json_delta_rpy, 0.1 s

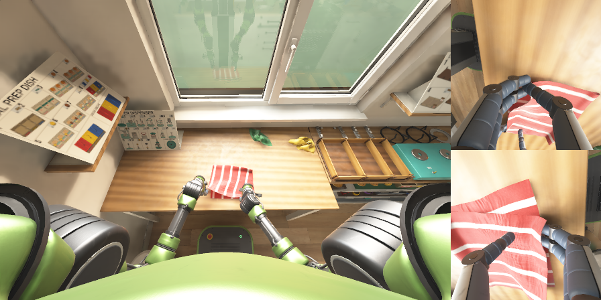R 369 -115 807, 18 7 -98, -97 20 -16, 36, tips 0 -27 146, 12 26 147, -12 26 146. L 377 124 845, 0 -14 -99, 100 7 -1, 0, tips 0 3 144, 12 -1 146, -12 -2 146. Base. Head 0 58. Camera 100 0 1758, 53 0 -85, 0 -100 0

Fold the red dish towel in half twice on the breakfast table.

{"right": {"grip": 0.21, "thumb": {"thumb_x": 0.0, "thumb_y": 1.6, "thumb_z": 0.0}, "index": {"index_x": 0.0, "index_y": -1.5, "index_z": 0.0}, "middle": {"middle_x": 0.0, "middle_y": -1.5, "middle_z": 0.0}}}
